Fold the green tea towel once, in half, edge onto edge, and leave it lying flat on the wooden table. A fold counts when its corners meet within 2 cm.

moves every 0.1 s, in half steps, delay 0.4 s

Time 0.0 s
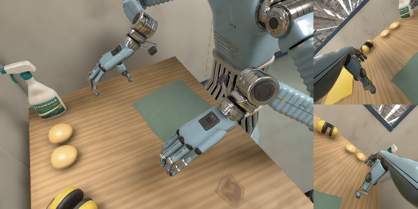C547 R443629390500600500409500459108t516523626i525655627m507655627r489656622l472656603e463590481 L504629318500600500591500542108t516477626i525345627m507345627r489344622l472344603e607617330

hold
R500498500
R500494500 L500500500
R501490502e501480502 Le502496504
R503486501e502470504 Le504494507
R502480499e503470501 L501500502e505492509
R500480500e505470502 Le505490511
R500476500e505466502 L500502500e506488512
R501472502e506462504 Le506486512
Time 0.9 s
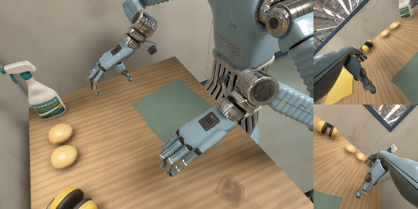C547 R443628390500600500409500459108t516523626i525655627m507655627r489656622l472656603e463586481 L504629318500600500591500542108t516477626i525345627m507345627r489344622l472344603e607616330

R501470502e506460504 Le507486514
R501466502e508456503 Le507484514
R500464500e508454503 Le508482516
R500462500e508452503 Le509480518
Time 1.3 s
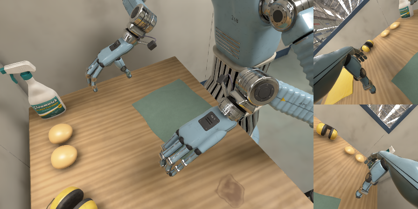C547 R443623390500600500409500459108t516523626i525655627m507655627r489656622l472656603e464579482 L504630318500600500591500542108t516477626i525345627m507345627r489344622l472344603e608614333

R501460502e508450503 Le507478519
R501458502e508450503 Le507478519
R500456500e507450501 Le507478519
R500456500e507450501 Le507478519
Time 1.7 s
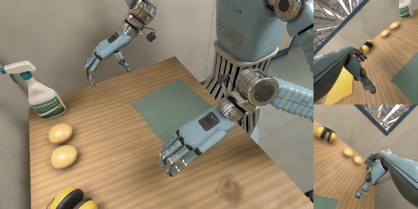C547 R443615390500600500409500459108t516523626i525655627m507655627r489656622l472656603e466569482 L504630318500600500591500541108t516477626i525345627m507345627r489344622l472344603e610609336

R502456499e507450501 Le505476518
R500454500e507450501 Le505476518
R500454500e508450503 Le505476518
R501456502e508450503 Le505474518
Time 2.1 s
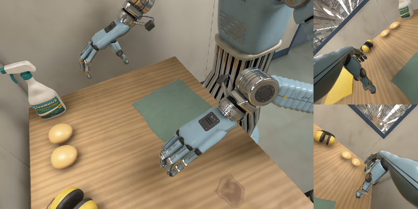C547 R443606390500600500409500459108t516523626i525655627m507655627r489656622l472656603e468558482 L504630318500600500591500541108t516477626i525345627m507345627r489344622l472344603e611604340

R501458502e507450501 Le505474518
R500460500e507454501 Le502474517
R500460500e507454501 Le502474517
R501462502e505454502 Le501472515
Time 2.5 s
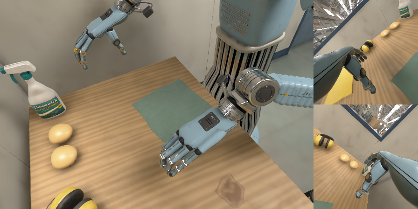C547 R443596390500600500409500459108t516523626i525655627m507655627r489656622l472656603e469546483 L504630318500600500591500541108t516477626i525345627m507345627r489344622l472344603e612599344

R501462502e505456502 L501498502e501472515
R500466500e505458502 Le501472515
R500468500e504460500 Le499472516
R500472500e504464500 Le500476513
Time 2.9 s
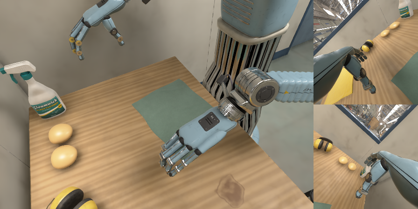C547 R443587390500600500409500459108t516523626i525655627m507655627r489656622l472656603e471536483 L504630318500600500591500542108t516477626i525345627m507345627r489344622l472344603e612593347

R501476502e503468501 Le500480509
R500478500e503474501 Le499484507
R500480500e503478501 Le499486507
R500484500e502484499 L500496500
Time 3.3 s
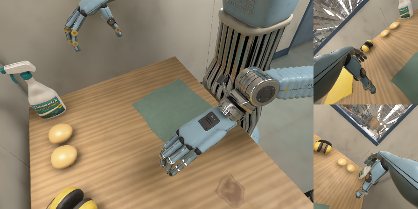C547 R443579390500600500409500459108t516523626i525655627m507655627r489656622l472656603e472527483 L504630318500600500591500542108t516477626i525345627m507345627r489344622l472344603e612587350

R500488500e501486497
Re500488500
hold
R501498502
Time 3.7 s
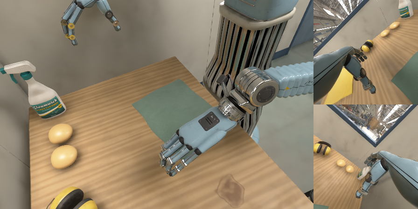C547 R443575390500600500409500459108t516523626i525655627m507655627r489656622l472656603e472523483 L504630318500600500591500541108t516477626i525345627m507345627r489344622l472344603e612584352

hold
hold
hold
R503500501499500498500
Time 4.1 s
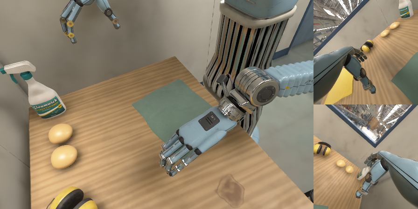C547 R443574390500600500409500459108t516523626i525655627m507655627r489656622l472656603e472521482 L504629318500600500591500542108t516477626i525345627m507345627r489344622l472344603e612583352

R509510500496502493500
R519526497490504485500
R533542494482508473500e501524511
R547556492476514461500e503532514
R563566491471518452500e505544518
R578572490466524441500e508556525
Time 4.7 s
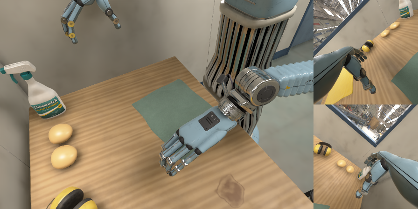C547 R444576390504600498408503460108t516523626i525655627m507655627r489656622l472656603e473523483 L504629318500600500591500542108t516477626i525345627m507345627r489344622l472344603e612583352

R589574491462532430500e512564532
R597566491460542417500e516568537
R605560494462550407500e523574540
R607546495464558397500e531578547
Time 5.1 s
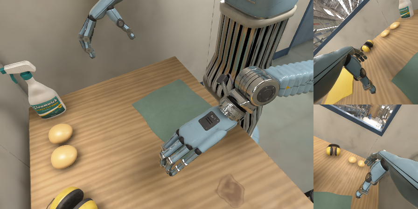C547 R457589387533591477409525468108t516523626i525655627m507655627r489656622l472656603e474533487 L504629318500600500591500542108t516477626i525345627m507345627r489344622l472344603e612583352

R602534498466564389500e539578550
R593520502469572381500e548578554
R578510508473576372500e555576560
R561504514480578367500e562572560
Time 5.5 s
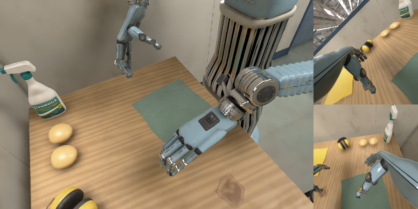C547 R481601383564545438432571482108t516523626i525655627m507655627r489656622l472656603e479549495 L504629318500600500591500542108t516477626i525345627m507345627r489344622l472344603e612583352

R539502520484580362500e571568560
R523502528485578360500e578560561
R508508538487578359500e584552563
R496516549487576359500e585544562
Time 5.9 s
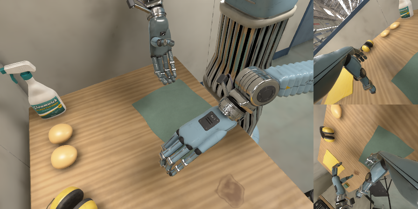C547 R498602382527479406507598480108t516523626i525655627m507655627r489656622l472656603e490565507 L504629318500600500591500542108t516477626i525345627m507345627r489344622l472344603e612583352

R489524557484574362500e588536559
R483532564483572370500e591528555
R482538570482568377500e591520550
R484544575481566387500e589514547
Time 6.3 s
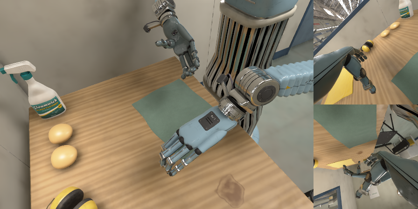C547 R498604389445486418570546445108t516523626i525655627m506655627r489656622l472656603e508577521 L504629318500600500591500542108t516477626i525345627m507345627r489344622l472344603e612583352

R488546578480564398500e583508541
R492548578482560411500e574502536
R498548575483556421500e567498531
R501544569484552434500e558494527
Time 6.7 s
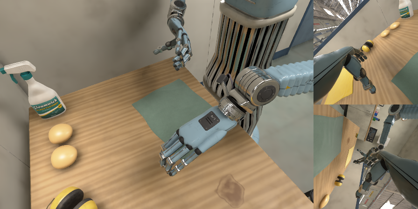C547 R494614405426548454539476411108t516523626i525655627m506655627r489656622l472656603e527581532 L504629318500600500591500542108t516477626i525345627m507345627r489344622l472344603e612583352

R504538561486544446500e548492520
R505532549490534458500e538494517
R504522538494526470500e526494511
R503514523495516482500e515496508
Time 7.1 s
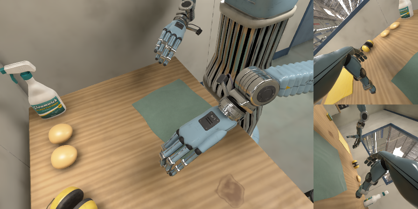C547 R494626422455585471475457413108t516523626i525655627m506655627r489656622l472656603e541580539 L504629318500600500591500542108t516477626i525345627m507345627r489344622l472344603e612583352

R501506511499508494500
hold
R500500500500500500500
hold
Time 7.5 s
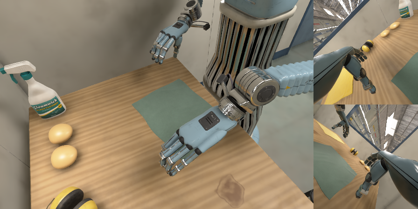C547 R496632432475593473443463426108t516523626i525655627m506655627r489656622l472656603e548579542 L504629318500600500591500542108t516477626i525345627m507345627r489344622l472344603e612583352

Rt500501500i500499500m500499500r500499500l500499501 Lt500499500i500501500m500501500r500501500l500501501
R502500499t500508502i500488500m500488500r500488500l500493503 L504500504t500492502i500512500m500512500r500512500l500507503
R503500496502502499500t500510502l500491503 L510502511t500490502l500509503
R506502495503504496500t500511500i500488500m500488500r500488500l500490501 L522504520500498500500t500489500i500512500m500512500r500512500l500511501
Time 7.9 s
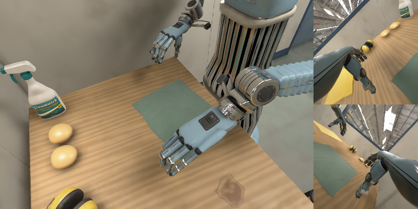C547 R496633433476593473441464428108t516523626i525655627m506655627r489656622l472656603e548579542 L504629318500600500591500542108t516477626i525345627m507345627r489344622l472344603e612583352

R510506493504504496500t500510499i500488500m500488500r500488500l500489499 L534506532500496500500t500489500i500512500m500512500r500512500l500511499
R513510491505506493500t500511499i500488500m500488500r500488500l500489500 L547508548501494502500t500489499i500512500m500512500r500512500l500511499
R518514486506510490500t500507500i500488500m500488500r500488500l500488500 L558510562501494502500t500493500i500512500m500512500r500512500l500512500
R517516485508510489500i500488500m500488500r500488500l500488500 L567514569501494502500t500495499i500512500m500512500r500512500l500512500
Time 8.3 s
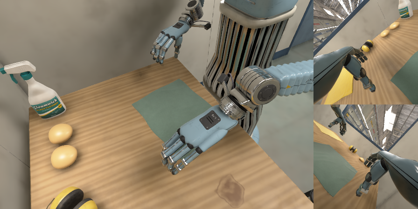C547 R497633432476594474440465428097t516530628i525644627m506644627r489645622l472647607e547580541 L506630319500600500591500542097t516470628i525356627m506356627r489355622l472353607e614584353

R519518484510510488500t500505499i500488500m500488500r500488500l500489500 L572516571500492500500t500496499i500512500m500512500r500512500l500512500
R517522485511512486500t500508500i500488500m500488500r500488500l500489500 L574520575502492499500t500492500i500512500m500512500r500512500l500512500
R515524486509512487500t500512500i500488500m500488500r500488500l500488500 L572522576503492501500t500489500i500512500m500512500r500512500l500512500
R512526489510510488500t500512500i500495500m500495500r500495500l500495500 L572526576503492501500t500489500i500505500m500505500r500505500l500505500
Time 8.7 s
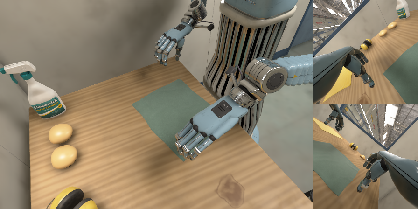C547 R500636430481596479434472431073t516541628i525630627m506630627r489631622l472633607e546583538 L517631331499600500589501546073t516459628i525370627m506370627r489369622l472368606e627587366

R509526491510510488500t500512499i500495500m500495500r500495500l500495500e495518473 L571528574502494499500t500489499i500505500m500505500r500505500l500504500
R507526492508510489500t500512499m500497500e495516473 L566532568500494500500t500489499i500503500m500503500
R504526494508510489500t500511499i500497500r500497500 L559538560500494500500t500489499
R501522497506508490500t500505500i500495500m500497500 L547540548502494499500t500498500i500503500m500502500
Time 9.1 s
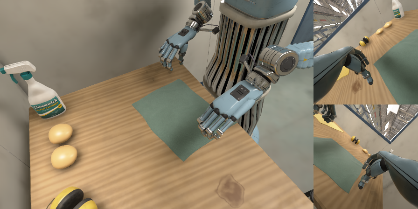C547 R504641427489599488426484435048t516551628i525615627m506615627r489616622l472618606e546587531 L533636346498600501586502552048t516450628i525385627m506385627r489384622l472383606e641586387

R501518497505506493500t500504499i500499500m500499500 L532540533503496501500t500492499i499507499m500504499
R499512498504506496500t500506499i500496499m500497499 L517534520t500497500i500502500m500501500
R499506498t500502499i500502500m500501500 L509524509502498499500t501489499i500505499m500503499
R500504500502502499500m500501500 L503514501t500499500i501496501m500498501
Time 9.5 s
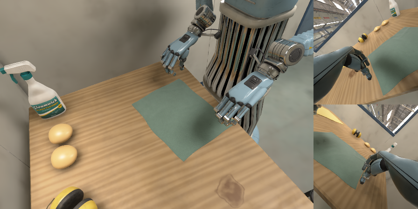C547 R505647426497600494420494440031t516564627i525612627m506612627r489612622l472615606e546591526 L547643360498600500583502556032t516437627i525389627m506388627r489387622l472385606e649581407

Rt500498500 Lm500498500
L500500500
Lt500502500i500498500m500499500
hold
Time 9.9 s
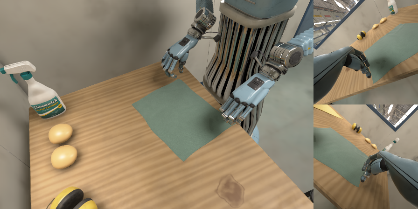C547 R505649426500600497418498443025t516569626i525609627m506610627r489612622l472615606e546592524 L550649364497600502582501557021t517430627i525394627m506391627r489387622l472385606e649580411

R500508500 L500508500
R503524501 L499524498
R503534501499500498500 L499534498498500501500
R502538499 L500538500
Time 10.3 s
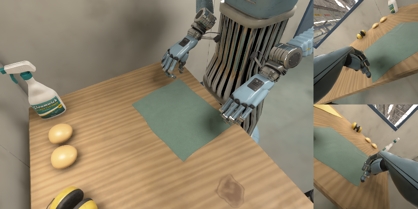C547 R505650426500600497418498443027t516568626i525611627m506611627r489612622l472615606e546592524 L550650364497600502582501557028t516433627i525389628m506389627r489387622l472385606e649580411

R500532500 L500532500
R501522502 L500522500
R500512500 L500510500
L500504500
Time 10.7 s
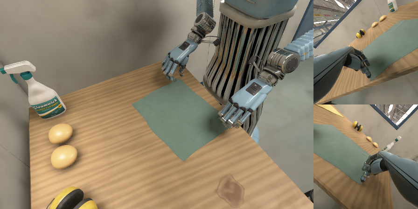C547 R506656426501600497418499443027t516568626i525611627m506611627r489612622l472615606e548593522 L550656364497600501582502557028t516433627i525389628m506389627r489387622l472385606e647582412

hold
hold
hold
R500502500 L501502502
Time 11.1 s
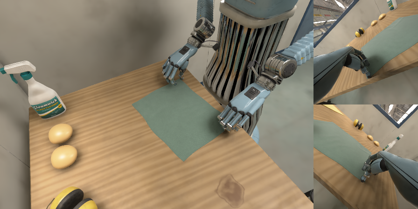C547 R506660426501600497418499443027t516568626i525611627m506611627r489612622l472615606e548593522 L550659364497600501582502557028t516433627i525389628m506389627r489387622l472385606e645583412

R500506500 L500506500
R500506500 L500508500
R500506500 L500510500
R500506500 L500510500
R501508502 L501512502
L501510502
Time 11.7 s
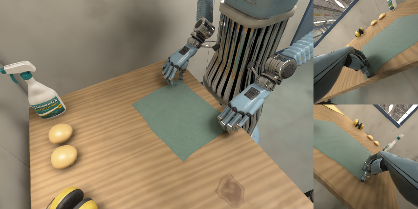C547 R506660426501600497418499443027t516568626i525611627m506611627r489612622l472615606e549593521 L550660364497600501582502557028t516433627i525389628m506389627r489387622l472385606e645584412

hold
R500508500
Rt500498501
Rm500501501
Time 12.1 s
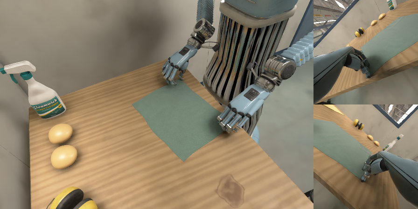C547 R506661426500600496418498443027t516568626i525611627m506611627r489612622l472615606e549593521 L550661364496600501582503557028t516434627i525389627m506389627r489387622l472385606e645584412

hold
R501508502i500500501m500500501r500499500l500499500 Lt500497500i500500501m500500501r500501500l500501500
Rt500505501i500495501m500495501r500495500l500495500 Lt500495501i500505500m500505500r500505500l500505500
Rt500507499i500495500 Lt500494499
Ri500495500m500495500r500495500l500495500 Lt500495499i500505500m500505500r500505500l500505500
Ri500495500m500495500r500495500l500495500 Lt500496499i500505500m500505500r500505500l500505500
Ri500495500m500495500r500495500l500495500 L502508499i500505500r500505500l500505500
Ri500495500m500495500r500495500l500495500 Li500505500m500504500r500505500l500505500
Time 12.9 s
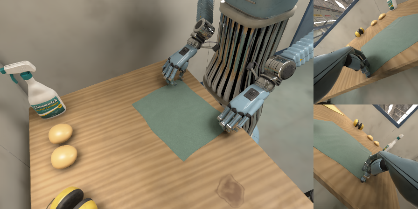C547 R506660425500600496418498443021t516570628i525607628m506607627r489608622l472611606e549594521 L550661364496600501582503557021t516430627i525393627m506392627r489391622l472389606e645584412

Rt500498501i500495500m500495500r500495500l500495500 L503510501i500505501m500504501r500505500l500505500
Rt500494501i500495500m500495500r500495500l500495500 Lt500496499i500505500m500504500r500505500l500505500
Ri500495500m500495500r500495500l500495500 Lt500495500i500505500m500505500r500505500l500505500
Ri500495500m500495500r500495500l500495500 L502510499i500505500m500505500r500505500l500505500
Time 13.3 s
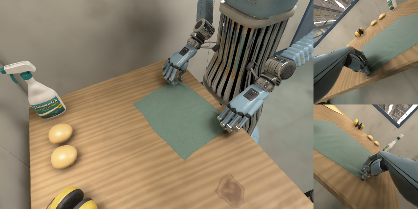C547 R506660426500600496418498443010t516575627i525602627m506602627r489603622l472605606e549594521 L550661364497600501582502557011t516425627i525398627m506397627r489397623l472395606e645584412

Ri500495500m500495500r500495500l500494500 L502510499t500496499i500505500m500505500r500505500l500505500
Ri500495500m500496500r500495500l501494500 L501508497t500499499i500505500m500505500r500505500l500505500
Ri500495500m500496500r500495500 Lt500493498i500505500m500505500r500505500l500505500
Rt500506499i499498500m500499500 Lm500505500
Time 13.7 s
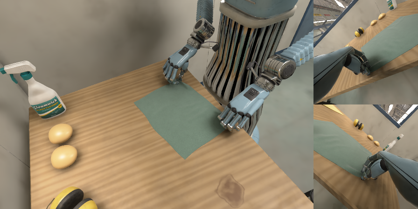C547 R505660425500600496418498443006t516573627i525596627m506596627r489597622l472599606e548594521 L550660364497600501582502557004t516424627i525404627m506403627r489403622l472401606e645584412

Rt501517495i498494498m500497499l500499500 L503508501t500497499i499501500m500499500
R502512504t502525491i497490496m500495498 L503510501t501490496i498507498m500503499
R498510501t503525490i498489495m500494497 Lt502481493i496512496m499506498
Lt503476489i496516494m499509497
